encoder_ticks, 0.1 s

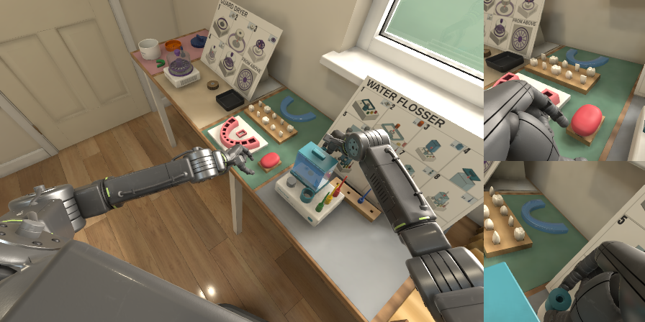R joints 45 10 -43 62 31 -51 37, 657 -34 106, -1 34 -94, 100 3 0, 9, tips 13 23 104, 13 52 105, 6 36 61, -9 34 54, -18 33 49. L joints 19 47 -47 108 15 -41 95, 521 156 110, 23 -60 -77, -93 -36 0, 24, tips 13 -14 104, 13 -64 105, 5 -37 62, -8 -34 56, -18 -33 50. Torso joints 804. Base. Camera 123 28 684, 56 22 -80, 37 -93 0
2558,2161,1556,2749,2398,1464,2474,9,13,23,104,13,52,105,6,36,61,-9,34,54,-18,33,49,2265,2587,1518,3282,2214,1579,3127,24,13,-14,104,13,-64,105,5,-37,62,-8,-34,56,-18,-33,50,804,0,0,2048

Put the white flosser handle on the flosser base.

2557,2162,1556,2749,2398,1464,2474,0,14,34,101,15,41,101,6,36,58,-9,34,52,-17,33,47,2264,2588,1518,3282,2214,1579,3127,24,13,-14,104,13,-64,105,5,-37,61,-8,-34,55,-17,-33,50,804,0,0,2048
